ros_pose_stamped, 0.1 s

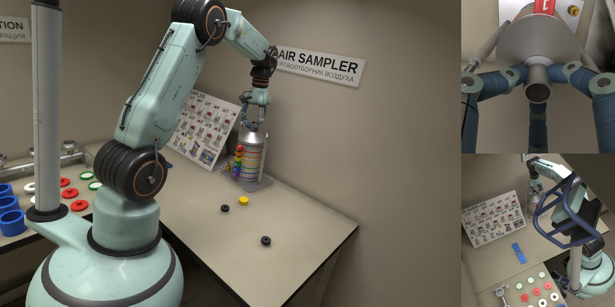R 506 -79 235, 0 0 -100, 72 70 0, 21, tips 0 -18 146, 16 9 146, -16 9 146. Base. Camera -434 -408 586, 82 36 -43, 44 -89 10
pose: {position: {x: 0.5060, y: -0.0793, z: 0.2353}, orientation: {x: 0.390, y: 0.921, z: 0.000, w: 0.000}}
gripper: {position: 0.0208}
thumb: {thumb_x: 0.0000, thumb_y: -0.0185, thumb_z: 0.1455}
index: {index_x: 0.0157, index_y: 0.0089, index_z: 0.1458}
middle: {middle_x: -0.0163, middle_y: 0.0092, middle_z: 0.1457}
base: {forward: 0.0000, left: 0.0000, turn_left: 0.000}

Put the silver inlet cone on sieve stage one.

pose: {position: {x: 0.5068, y: -0.0794, z: 0.2255}, orientation: {x: 0.393, y: 0.920, z: -0.003, w: -0.004}}
gripper: {position: 0.0063}
thumb: {thumb_x: 0.0000, thumb_y: 0.0004, thumb_z: 0.1356}
index: {index_x: -0.0077, index_y: -0.0047, index_z: 0.1308}
middle: {middle_x: 0.0073, middle_y: -0.0043, middle_z: 0.1307}
base: {forward: -0.0001, left: 0.0000, turn_left: 0.000}
